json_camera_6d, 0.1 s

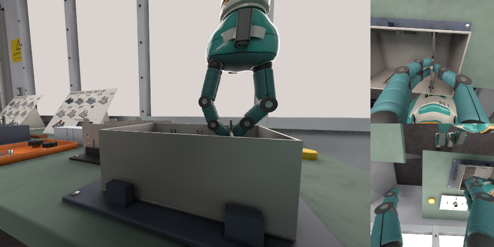R 254 -185 72, 0 100 8, -98 -2 19, 126, tips 0 -75 146, 12 74 147, -12 74 147. L 67 10 180, -7 99 10, 95 9 -30, 0, tips 0 8 145, 12 -7 146, -12 -7 146. Base. Head 11 4. Camera 116, 0 -100 -8
{"right": {"position": [0.254, -0.185, 0.072], "rotation": [-0.193, 0.077, -0.978, -0.981, -0.015, 0.192], "gripper": 0.126, "thumb": [0.000, -0.075, 0.146], "index": [0.012, 0.074, 0.147], "middle": [-0.012, 0.074, 0.147]}, "left": {"position": [0.067, 0.010, 0.180], "rotation": [0.311, -0.073, 0.947, 0.948, 0.094, -0.304], "gripper": 0.000, "thumb": [0.000, 0.008, 0.145], "index": [0.012, -0.007, 0.146], "middle": [-0.012, -0.007, 0.146]}, "base": [0.000, 0.000, 0.000], "head": [0.193, 0.078]}

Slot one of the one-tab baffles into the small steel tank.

{"right": {"position": [0.254, -0.185, 0.072], "rotation": [-0.193, 0.077, -0.978, -0.981, -0.015, 0.192], "gripper": 0.126, "thumb": [0.000, -0.075, 0.146], "index": [0.012, 0.074, 0.147], "middle": [-0.012, 0.074, 0.147]}, "left": {"position": [0.067, 0.005, 0.180], "rotation": [0.311, -0.072, 0.947, 0.948, 0.094, -0.304], "gripper": 0.001, "thumb": [0.000, 0.010, 0.145], "index": [0.012, -0.010, 0.146], "middle": [-0.012, -0.010, 0.146]}, "base": [0.000, 0.000, 0.000], "head": [0.193, 0.078]}
